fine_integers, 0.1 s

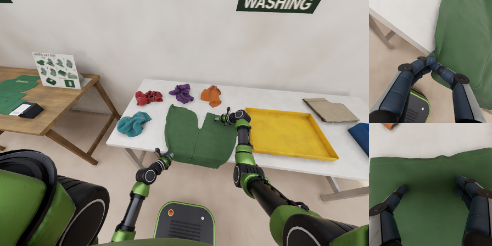R 755 -199 22, 50 -4 -86, -7 -100 0, 100, tips 0 -59 146, 12 58 147, -12 58 147. L 421 165 29, 64 8 -76, 44 -85 28, 0, tips 0 7 145, 12 1 146, -12 -5 146. Base. Head 8 52. Camera 106 10 790, 61 9 -79, 14 -99 0
75500,-19900,2227,30087,-1060,8136,9969,0,-5867,14560,1151,5781,14699,-1151,5844,14686,42118,16494,2855,27335,8009,10259,0,0,713,14471,1152,114,14608,-1151,-479,14640,0,0,0,1396,9073

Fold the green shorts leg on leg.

77044,-19471,2135,30215,-405,8156,9977,0,-5894,14555,1151,5818,14694,-1151,5703,14734,42199,15786,2901,27330,8003,10273,0,0,-728,13757,1152,1183,14079,-1151,748,14138,-9,7,1,1399,9072
